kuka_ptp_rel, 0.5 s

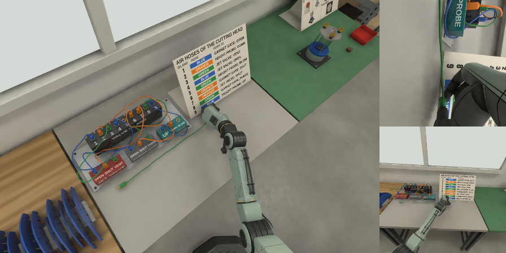R joints 23 23 80 15 -38 -80, 780 -283 18, 49 -66 -57, 83 55 8, 2, tips 21 41 128, 24 69 130, 8 54 76, -14 51 67. Torso joints 614. Base. Camera 384 187 948, 36 -30 -88, -52 -85 7

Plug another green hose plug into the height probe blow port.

PTP_REL {A1 0.03, A2 0.11, A3 1.98, A4 -0.62, A5 -2.04, A6 0.81}
GRIP(0.0)
SET_thumb({thumb_x 0.1, thumb_y -1.5, thumb_z 1.0})
SET_index({index_x 0.0, index_y 0.9, index_z 0.5})
SET_middle({middle_x 0.0, middle_y -1.1, middle_z 2.1})
SET_ring({ring_x 0.0, ring_y -0.9, ring_z 1.8})
